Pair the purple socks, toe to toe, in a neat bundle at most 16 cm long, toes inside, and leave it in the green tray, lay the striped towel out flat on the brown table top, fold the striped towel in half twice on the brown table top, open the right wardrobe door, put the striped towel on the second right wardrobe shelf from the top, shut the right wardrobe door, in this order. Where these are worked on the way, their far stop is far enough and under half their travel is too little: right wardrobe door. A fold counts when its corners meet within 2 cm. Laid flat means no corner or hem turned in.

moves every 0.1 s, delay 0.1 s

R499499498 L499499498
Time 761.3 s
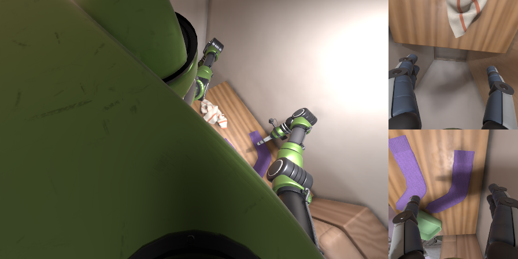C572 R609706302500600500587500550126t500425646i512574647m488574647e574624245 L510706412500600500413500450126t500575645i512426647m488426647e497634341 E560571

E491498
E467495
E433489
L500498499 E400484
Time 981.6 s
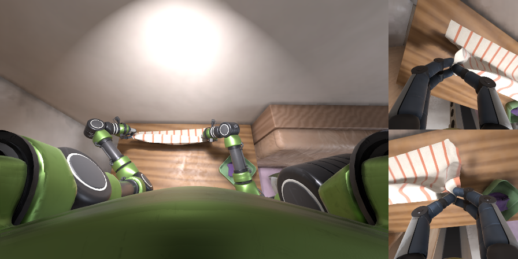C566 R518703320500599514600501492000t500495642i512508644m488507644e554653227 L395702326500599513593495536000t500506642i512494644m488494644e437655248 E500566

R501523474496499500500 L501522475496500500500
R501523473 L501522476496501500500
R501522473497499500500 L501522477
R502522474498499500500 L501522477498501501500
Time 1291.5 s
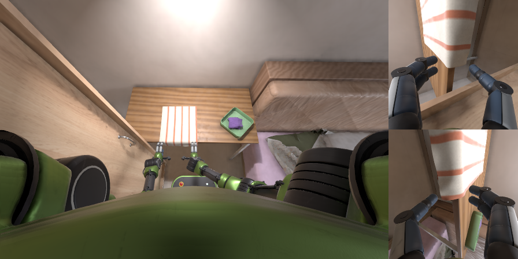C566 R495750321500551586500414551060t500460646i512538647m488537647e552655243 L434749321500550587499586450060t500539645i512462646m488463646e444651217 E500566

R500508500505500500500t500495500i500506500m500506500 L500510501505500499500t500506500i500494500m500494500
R501511500507501500500t500497500i500504500m500504500 L501513501507500499500t500504500i500496500m500496500
R501513501509501500500t500493500i500508500m500507500 L501514503508500499500t500507500i500493500m500493500
R500513502510501500500t500496500i500504500m500504500 L501514504509500499500t500503500i500496500m500496500
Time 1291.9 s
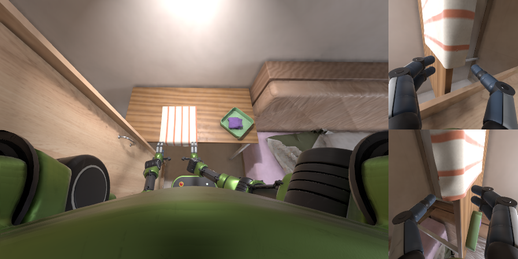C566 R495752321500547588500412547069t500456646i512542647m488542647e550655245 L434752322501546589500589454070t500544645i512457646m488457646e444651219 E500566

R500512506510500500500t500492500i500508500m500508500 L500512507510500500500t500507500i500492500m500492500
R499510510510500500500t500496500i500504500m500504500 L499510511510500500500t500503500i500497500m500497500
R499508514509499501500t500494500i500506500m500506500 L498508515509500501500t500506500i500494500m500494500
R500505518507499500500 L498505519507500500500
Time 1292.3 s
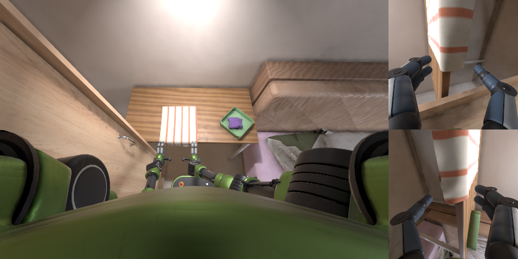C566 R495756323501537593500407537083t500449646i512549647m488549647e544655248 L435756324501537593500593463082t500550645i512451647m488451647e444653224 E500566

R500503521505500500500 L499503520
R500500523 L500501521502500500500
R500499520 L500499519
R501498517 L501499515
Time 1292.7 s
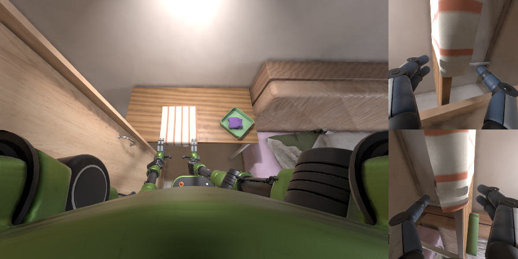C566 R494757329501531595500405531089t500446646i512553647m488552647e537653253 L434757330501531595500595469089t500554645i512447647m488447647e442654231 E500566

L501498510
R501499505
hold
L500499500
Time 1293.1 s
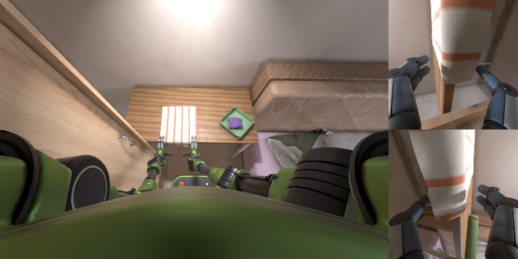C566 R495756334501531595500405531089t500446646i512553647m488553647e535653255 L434757334501531595500595469089t500554645i512447647m488447647e442654234 E500566

hold
hold
L501498502
R500499499500499501500t500503500i500497500m500498500 L501498504501499500500t500499500i500501500m500501500
Rt500501500i500499500m500499500 L501497506
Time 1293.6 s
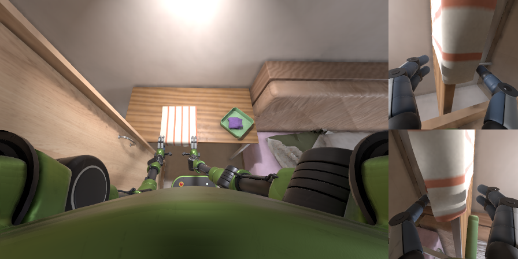C566 R495756334501531595500405531089t500446646i512553647m488553647e535653256 L434757334501531595500595469089t500554645i512447647m488447647e442654235 E500566

Rt500504500i500496500m500497500 L501497505501499501500t500496500i500504500m500504500
R501497498t500502500i500498500 L501494503t500494500i500505500m500504500
R501495497t500505500i500496500m500496500 L501492499t500497500i500503500
R501493496t500514499i500489500m500490500 L501490497t500495500i500504500m500504500
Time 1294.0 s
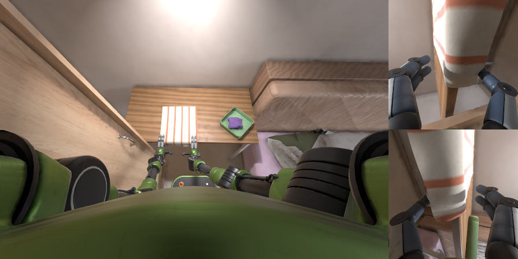C566 R494756334500531595500405531083t500449646i512550647m488550647e536653255 L434756336500530595500595470082t500549645i512451647m488451647e441654235 E500566

R500492495t500504500i500495500m500496500 L501491496t500488500i500509500m500510500
R499493494499500500500t500504500i500495500m500496500 L500492494499500500500t500495500i500505500m500505500
R500494493498500500500t500503500i500498500m500498500 L500494491t500495500i500505500m500505500
R500495493497500500500t500513498i500492499m500491499 L499494490498500500500t500497500i500505500m500505500
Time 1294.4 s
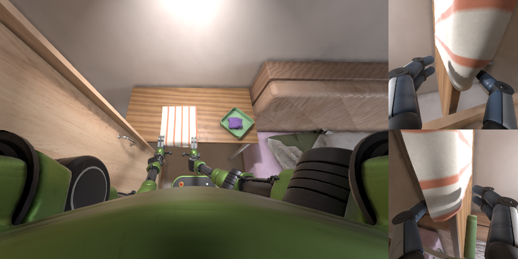C566 R494754332500531595500405531070t500456646i512543647m488544647e539654253 L434753335500531595500595469067t500542645i512457647m488457647e442654232 E500566

R501495493497500500500t500506500i500493500m500493500 L499494488497500500500t500492500i500509500m500509500
R501495493497500500500t500505500i500489500m500488500 L500494489497500500500t500496500i500504500m500504500
R500494494497500500500t500507501m500492500 L500494491497500500500t500492499i500505500m500505500
R501494495497500500500t500512500i500488500m500488500 L501494493497500500500t500497500i500503500m500503500
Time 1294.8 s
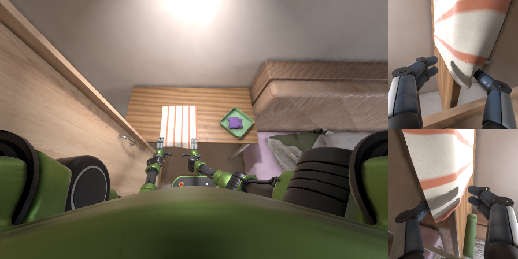C566 R494753331500535594500406535052t500465645i512534647m488535647e543654250 L434751332500534594500594466056t500536645i512463647m488463647e443653227 E500566

R501494495497500500500t500504499i500497499m500497499 L501495494497500500500t500489500i500511500m500511500
R501495495497500500500t500511497i500490498m500490498 L501495495497500500500t500489501i500512500m500512500
R501496495497500500500t500505500i500495500m500495500 L501497495497500500500t500495500i500505500m500505500
R500497495497500500500t500503501i500496501 L500497496497500500500t500495500i500505500m500505500
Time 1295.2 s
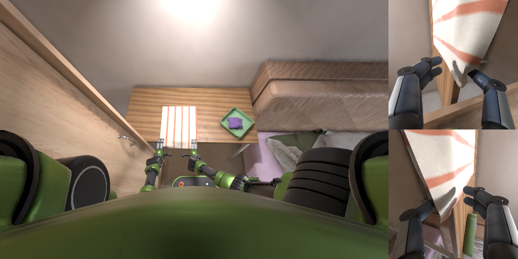C566 R495751329500538593500407538032t500476644i512525646m488525646e546655248 L434750330500537593500593463035t500526646i512473647m488473647e443653224 E500566

R500497496497500500500t500502502i500497501m500497501 L500498497497500500500t500494500i500505500m500505500
Rt500503500i500496500m500496500 L500498498t500495500
Rt500505500i500495500m500495500 Lt500495500i500505500m500505500
Rt500505500i500495500m500495500 Lt500495500i500505500m500505500
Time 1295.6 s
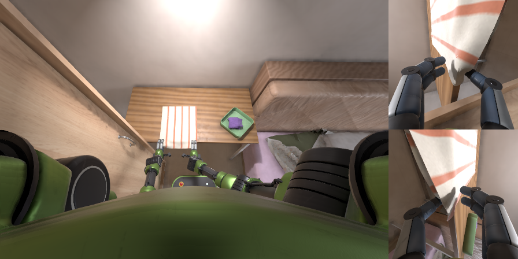C566 R494750328500541591500409541024t500479645i512520646m488521646e547655247 L434750329500540592500592460025t500520646i512478647m488478647e443652223 E500566

Rt500505500i500495500m500495500 Lt500495500i500505500m500505500
Rt500505500i500495500m500495500 Lt500495500i500505500m500505500
Rt500505500i500495500m500495500 Lt500495500i500505500m500505500
Rt500505500i500495500m500495500 Lt500495500i500505500m500505500
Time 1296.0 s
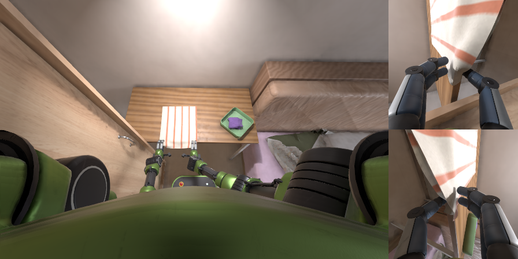C566 R495750328500541591500409541013t500485645i512515647m488515647e547655246 L434750329500540592500592460015t500515646i512483647m488483647e443652223 E500566

Rt500505500i500495500m500495500 Lt500495500i500505500m500505500
Rt500505500i500495500m500495500 Lt500495500i500505500m500505500
Rt500505500i500495500m500495500 Lt500495500i500505500m500505500
Rt500505500i500495500m500495500 Lt500495500i500505500m500506500
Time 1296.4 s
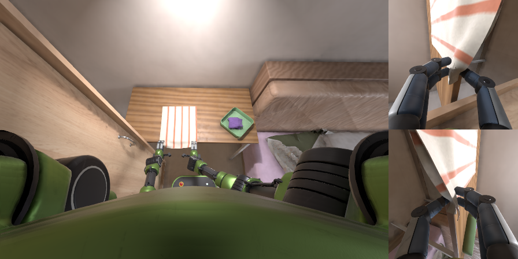C566 R495750328500541591500409541002t500491646i512509647m488510647e547655246 L434750329500540592500592460003t500509646i512489647m488489647e443652223 E500566

Rt500505500i500495500m500494500 Lt500495500i500505500m500506500
Rt500507499i500494499m500493499 Lt500494500i500506500m500506500
Rt500502499i500493499m500492499 Li500506499m500507499
Rt500508497i500494498m500493497 Lt500497499i500508499m500508499
Rt500518491i500487494m500485493 Lt500491496i500507497m500508497
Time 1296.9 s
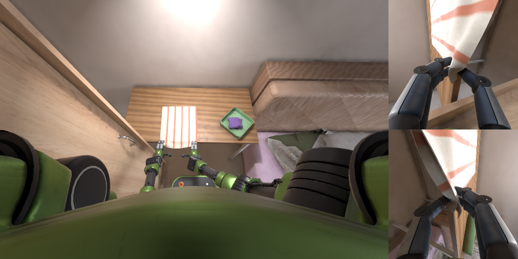C566 R495750328500541591500409541000t500490648i512506648m488509649e547655247 L434750329500540592500592460000t500507648i512492648m488492649e443652223 E500566

Rt500527485i500481490m500479489 Lt500481490i500515493m500515493
Rt500529483i500479489m500476488 Lt500472484i500521489m500521488
Lt500471482i500522488m500523487
Lm500522488
hold
Ri500480489 Lt500472483
R501500499t500523486i500483491m500480490 L500498500t500476486i500518490m500518490
R501498500t500514493i500490495m500487494 L501496501t500486493i500512495m500511495
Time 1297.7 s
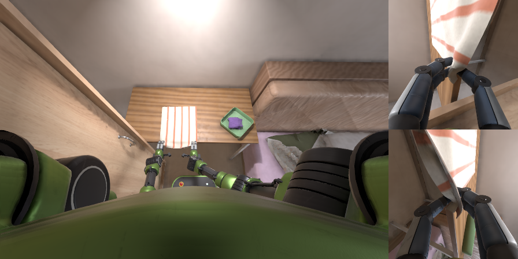C566 R494750328500540591500409540000t500492647i512505647m488509648e547655247 L434750329500540592500592460000t500506647i512493648m488494648e443652223 E500566

R500497500t500496498i500506499m500502498 L501495501t500504498i500497498m500496498
R500496501t500497499i500503500m500500499 L501495502t500505499i500498499m500497499
R500496501t500492499i500509500m500506499 L501495501499500500500t500508499i500494499m500493499
R500495502t500489500i500511500m500509500 L500494501t500512500i500489500m500489500
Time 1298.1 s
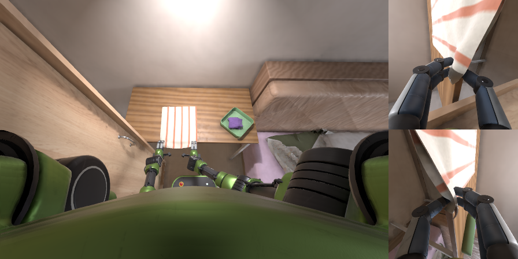C566 R494750328500541591500409541001t500490645i512508646m488509647e548655246 L434748330500540592500592460000t500508645i512492646m488492646e443652222 E500566

Rt500492500i500509500 Lt500509500i500491500
R501497501i500505500 Lm500494500
R500499499m500502500 L500499498
R500499496 L500500495
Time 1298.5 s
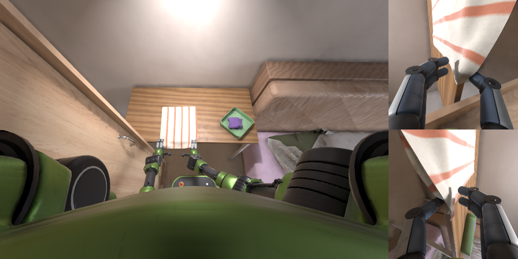C566 R495748329500541591500409541019t500481645i512518647m488517647e548655246 L434747330500541591500591459019t500519646i512483646m488483646e443652222 E500566

R500500494 L500500493
R500500492 L501500492
R500500492 L501500492
R500499492 L501500492
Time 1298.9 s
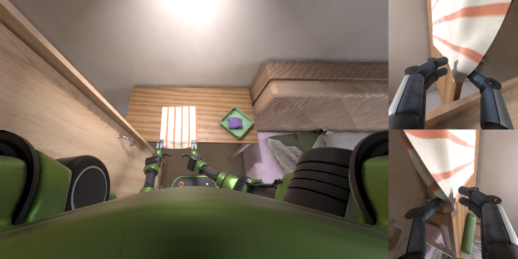C566 R495749327500541591500409541020t500481645i512518647m488518647e549655245 L434747328500541591500591459020t500519646i512482646m488482647e444652221 E500566

R501499493 L501500492
R501499493 L501499492
R501500493 L501499492
R501500492 L501499492
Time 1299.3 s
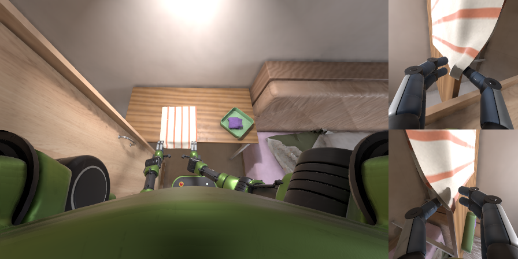C566 R494748325500541591500409541020t500481645i512518647m488518647e550655245 L434747326500541591500591459020t500519646i512482646m488482647e444651219 E500566

L500499493
hold
R500500498
hold
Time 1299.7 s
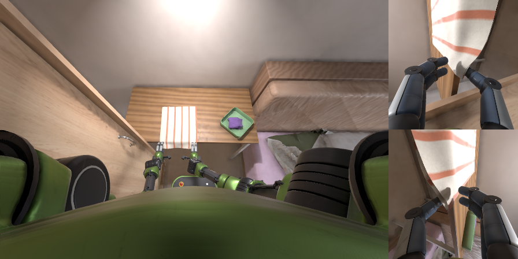C566 R495748324500541591500409541020t500481645i512518647m488518647e551655244 L434747324500541591500591459020t500519646i512482646m488482647e444651217 E500566

hold
hold
R500498500 L501500501
R500498501 L501499502
R500497502 L500499504
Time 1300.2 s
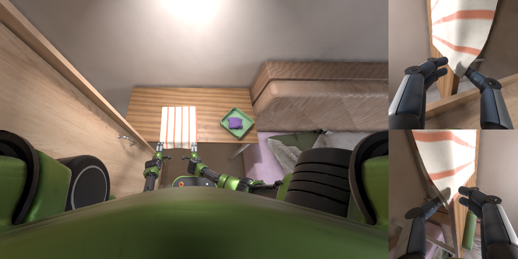C566 R495748324500541591500409541020t500481645i512518647m488518647e551655244 L435747324500541591500591459020t500519646i512482646m488482647e444651217 E500566

Rm500499500 L500499504t500499500
Rt500504499i500497499m500497499 Lt500496498i500503499m500503499
R501500499t500503500i500497500m500496500 L500501501t500496500i500503500m500503500
Rt500505499i500496499m500496499 L500502499t500495498i500503499m500504499
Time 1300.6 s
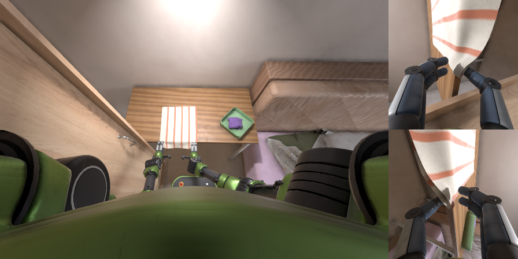C566 R495748324500541591500409541017t500482645i512517646m488517646e551655244 L434747325500541591500591459017t500517645i512483646m488483646e444651218 E500566

R501501498t500510496i500492497m500492497 L500502498t500490496i500507497m500508497
R500502498t500501500i500499500m500499500 L500502498t500499500i500501500m500501500
R500503498t500505498i500496499m500496499 L500503498t500496499i500503499m500503499
R499504498t500510495i500492497m500491497 L501503498t500491497i500508498m500507498
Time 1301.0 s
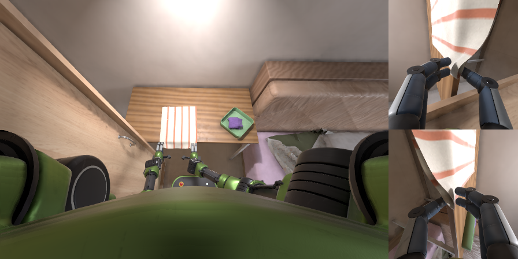C566 R495748324500541591500409541006t500488643i512512645m488512645e551655244 L434748325500541591500591459007t500511643i512487645m488488645e444651218 E500566

R500504498t500520490i500484493m500484493 L500503498t500481490i500516494m500515494
R500504497i500486494m500486494 L500503498500501500500t500483491m500514494
R501503497m500488495 L499503498i500513495m500513495
R501502498 L500503498
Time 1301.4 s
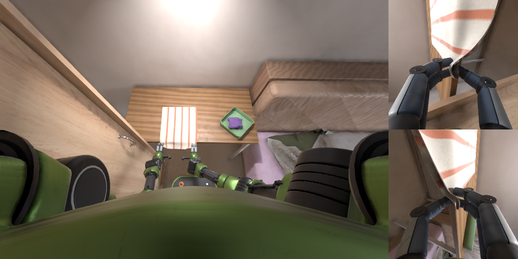C566 R495750323500541591500409541000t500495641i512507643m488507644e550655244 L434749325500541591499591459000t500505641i512492644m488492644e444651219 E500566

Li500512495
Ri500488495 Lt500486493m500512495
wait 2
L500499499m500513495
Rm500488494 Li500513494m500513494
hold
Lt500485492
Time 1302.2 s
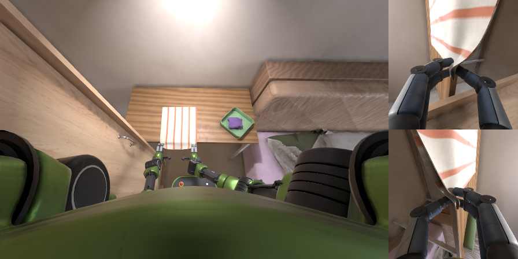C566 R495750323500541591500409541000t500494641i512507644m488507644e550655245 L434750324501541591499591459000t500505641i512492644m488493644e444651219 E500566

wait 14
R500495499 L501495499
R500490499 L502490499
R500482499 L502484499
R500475498 L501478499
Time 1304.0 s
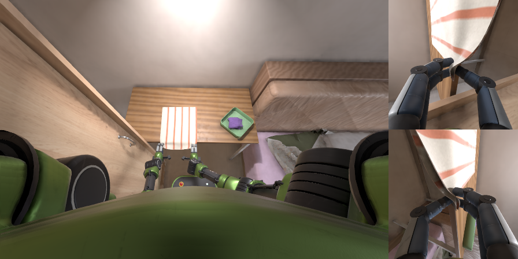C566 R495749323500541591500409541000t500494641i512507644m488507644e551655244 L435748324501541591499591459000t500505641i512492644m488493644e444651218 E500566

R500469498 L500472499
R501466497 L500468497
R500464498 L500465497
R500464497 L501464497
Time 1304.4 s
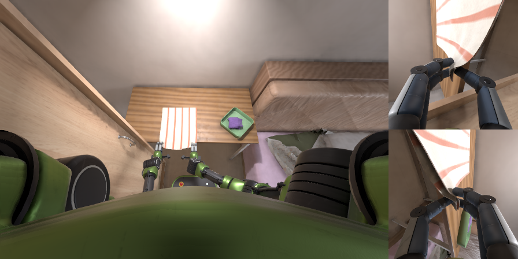C566 R495739322500541591500409541000t500494641i512507644m488507644e556655241 L434740324501541591499591459000t500505641i512492644m488493644e445649213 E500566

R499464498 L501464498501499500500
R499464498 L501464498
R499464497501500500500 L501465498
R499465497 L500464497501500500500
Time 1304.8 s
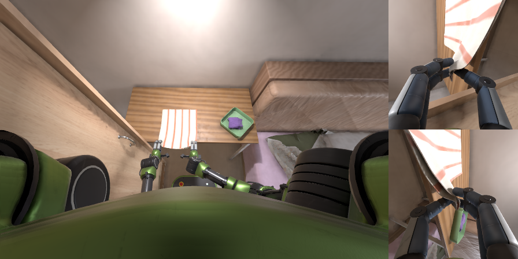C566 R494728322500541591500409541000t500494641i512507644m488507644e561654238 L435729323500541591500591459000t500505641i512492644m488493644e446647207 E500566

R500464497 L500465496
R500463497502500500500 L500464497502500500500
R500462498 L500463497
R500463498 L500462497
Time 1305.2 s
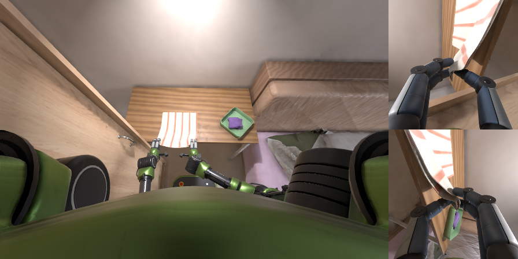C566 R494717321500540592500408540000t500494641i512507644m488507644e565653236 L435718322500540592500592460000t500505641i512492644m488493644e447644201 E500566

R500463498 L501463496
R500464497501500500500 L501464496502500500500
R501465498502500500500 L501465496
R501465499 L500465497
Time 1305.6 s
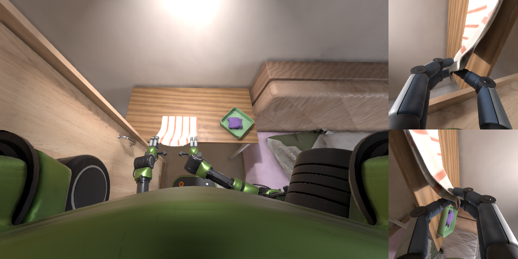C566 R494706320500539592500408539000t500494641i512507644m488507644e568653235 L435706321500539592500592461000t500505641i512492644m488493644e448641197 E500566

R501464500 L499465498
R501463500 L499465499501500500500
R501463500502500500500 L499465500502500500500
R501463499 L499465499503500500500
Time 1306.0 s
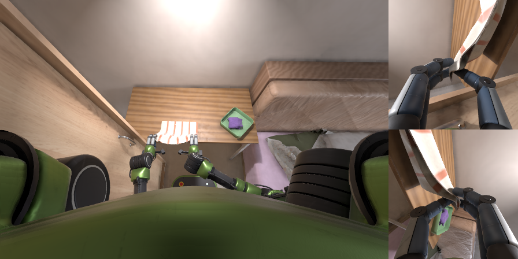C566 R494694320499538592500408538000t500494641i512507644m488507644e570652234 L435695321500538593500593462000t500505641i512492644m488493644e449639194 E500566

R501464499503501500500 L499466499
R501465499503501500500 L499466499503500500500
R501466499503500500500 L500465500503500500500
R500466499503500500500 L500464500503500500500
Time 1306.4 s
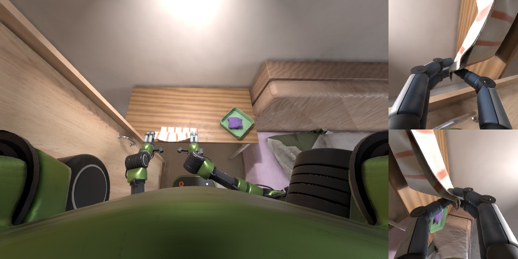C566 R495683320500536593500407536000t500494641i512507644m488507644e571652234 L434685321500535594500594465000t500505641i512492644m488493644e450638191 E500566

R500465499503500500500 L500463501503500500500
R500464500 L500463501503500500500
R500465500503500500500 L499465501
R500468500 L499469500502500500500
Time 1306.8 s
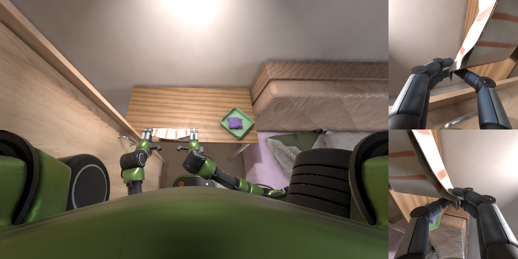C566 R495672320499533594500406533000t500494641i512507644m488507644e570652234 L434673321500533594500594467000t500505641i512492644m488493644e451636190 E500566

R501474500 L499475500502500500500
R501480500502501500500 L500481499
R501488500 L500488499
L500493499501500500500
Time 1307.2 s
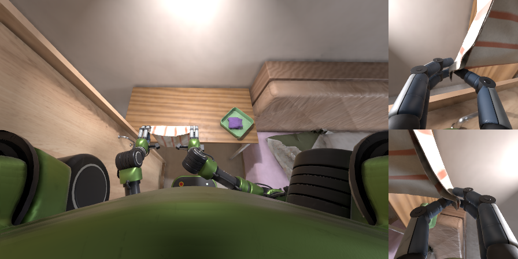C566 R495664320500532595500405532000t500494641i512507644m488507644e569652235 L434666321500531595500595469000t500505641i512492644m488493644e452636190 E500566

hold
hold
hold
hold
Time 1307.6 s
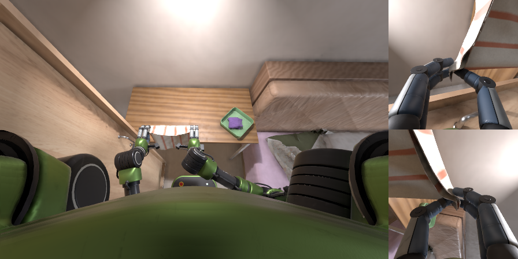C566 R495663320500531595501405531000t500494641i512507644m488507644e569652235 L434664321500531595500595469000t500505641i512492644m488493644e452636189 E500566

hold
hold
hold
R500499499
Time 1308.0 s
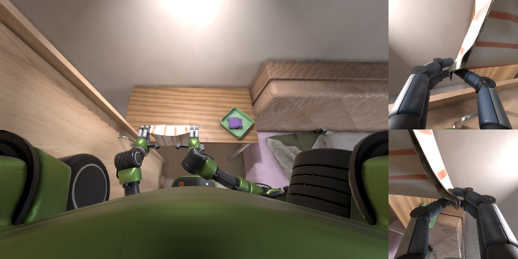C566 R495663320500531595501405531000t500494641i512507644m488507644e569652235 L434664321500530595500595470000t500505641i512492644m488493644e452636189 E500566

hold
hold
hold
hold
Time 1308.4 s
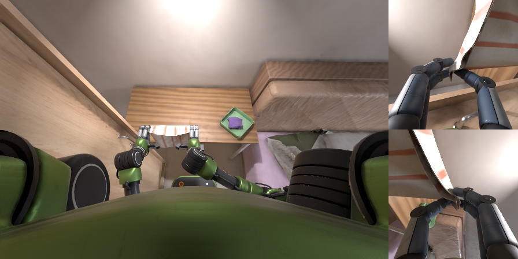C566 R495663320500531595501405531000t500494641i512507644m488507644e569652235 L434664321500530595500595470000t500505641i512492644m488493644e452636189 E500566

hold
hold
hold
hold
